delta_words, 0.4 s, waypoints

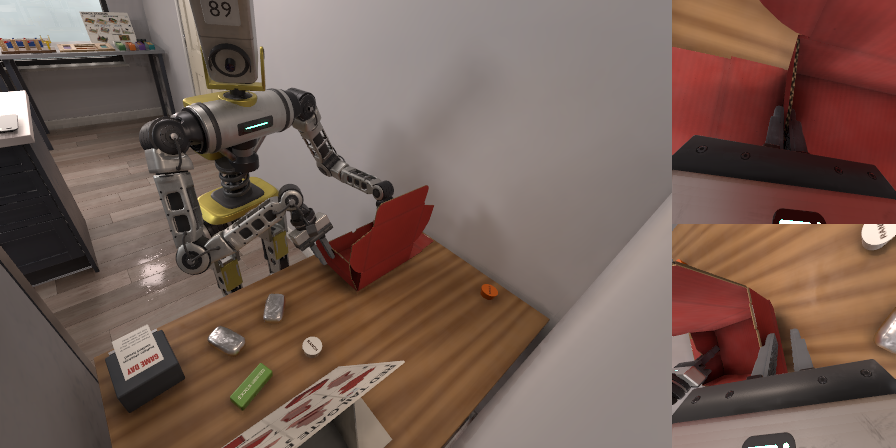R 24 628 650, 51 85 -15, -73 33 -61, 20. L 277 745 855, 32 87 -39, -77 -1 -64, 4. Base. Camera 1567, 5 61 79, 100 -8 0

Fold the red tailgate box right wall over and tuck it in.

R left 3 down 4 near 1 tipaway 0 open 2 L left 4 down 4 near 2 tipaway 0 close 4 B500500500
